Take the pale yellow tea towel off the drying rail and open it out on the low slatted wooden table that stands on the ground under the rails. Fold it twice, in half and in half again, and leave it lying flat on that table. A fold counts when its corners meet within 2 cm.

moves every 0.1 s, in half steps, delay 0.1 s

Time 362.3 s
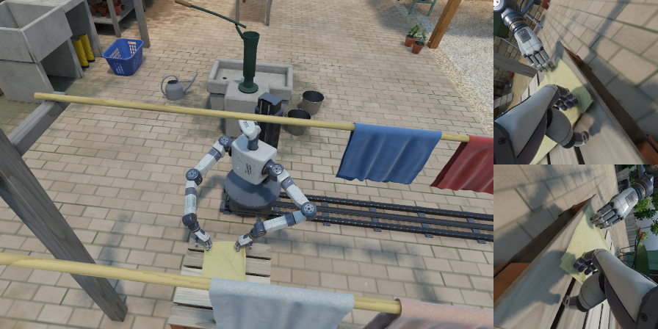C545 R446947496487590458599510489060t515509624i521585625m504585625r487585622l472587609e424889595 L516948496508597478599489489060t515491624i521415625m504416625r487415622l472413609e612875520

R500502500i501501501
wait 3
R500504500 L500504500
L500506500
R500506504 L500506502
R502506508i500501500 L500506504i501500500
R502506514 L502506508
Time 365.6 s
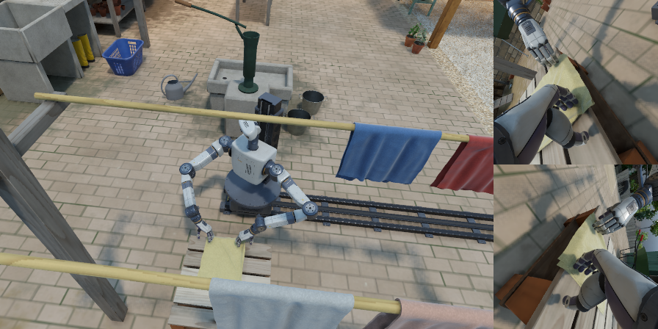C545 R448947511487590458599509489059t515510624i521584625m504584626r487585622l472586609e411890609 L516948505507597478599490490060t515491624i521416625m504416625r487416622l472414609e614875522

R498504510t500501500i500499500m500499500r500499500l500498500 L502506510t500493500i500504500m500502500r500505500l500504500
R498502508t500495500r500503500l500503500 L502504508t500502500i500502500m500501500r500499500l500498500
R498490504 L502494506t500502500i501502500
R500474502i501502501 L502478502
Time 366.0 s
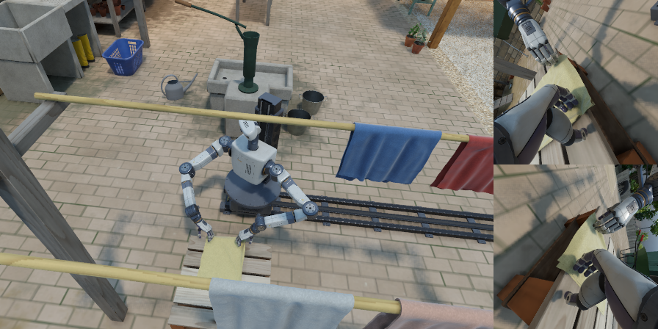C545 R448948513487590458599510489051t515515624i520580625m504582625r487581622l472582609e410890610 L516948506507597478599490489052t515485624i520418625m504418625r487420622l472418609e614875522

R500462500502508496500e490476504 L502464500500492504500l500499500
R500462500504518488500e488478508 L500460500500482510500
R502472502507526480500i500499500 L500468502502472516500
R504478502509532476500 L500478504503468518500i500499500
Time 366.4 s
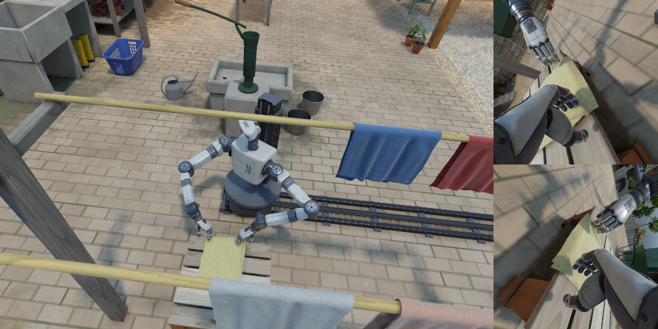C545 R448942513487590459599507485055t515512624i521582626m504582625r487582622l472584609e408887611 L517943506506598479600492494054t515488624i521419625m504418625r487418622l472416609e616874523

R504484506511534476500 L502486506503466518500
R506488506509534476500 L500488510503464518500
R506490508509534476500 L500490510503464520500
R508492510509534474500 L500492512503464520500
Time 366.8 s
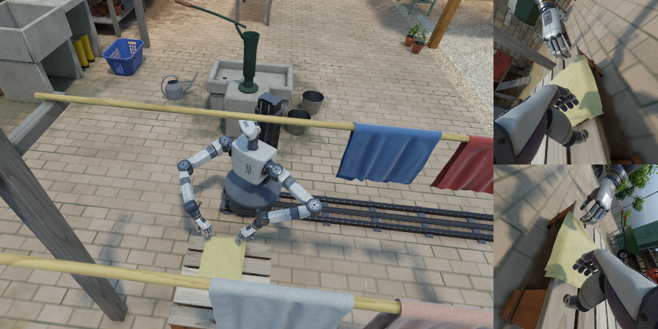C545 R449939514494594467593494464055t515512624i521582626m504582625r487582622l472584609e406886614 L517939508499598481599504516055t515488624i521418625m504418625r487418622l472416609e621873527

R510492512511534474500 L500494512503464520500
R508494512511534476500 L500494514503464520500
R506494510509534476500e487492520 L500492512503464520500
R506492510509534476500 L500492510503466520500
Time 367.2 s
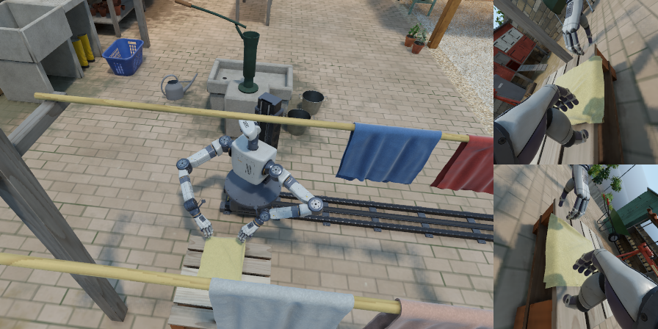C545 R451937517503597475581482444055t515512624i521582626m504582625r487582622l472584609e404887618 L516938510491598482591516539055t515488624i521418625m504418625r487418622l472416609e623873529

R504494506507524482500 L498492506502474514500
R504498504504512490500 L500496504
L500500502500496502500
hold
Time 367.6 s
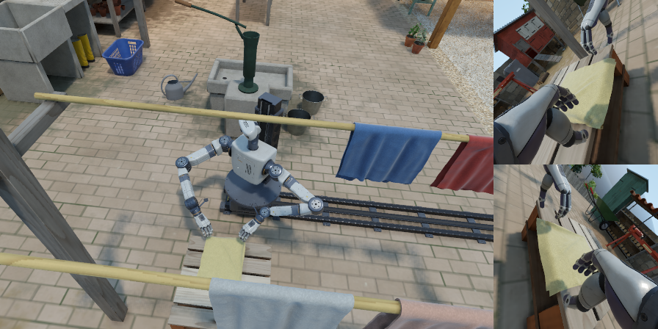C545 R452936518511597478568476430055t515512624i521582626m504582625r487582622l472584609e402886620 L516936511485597481581523554055t515488624i521418625m504418625r487418622l472416609e624874530

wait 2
R498500500
L498500500 B500500501
R494500504500502500500 L494500500500502500500 B500500503
R492500506 L490500500 B500499506
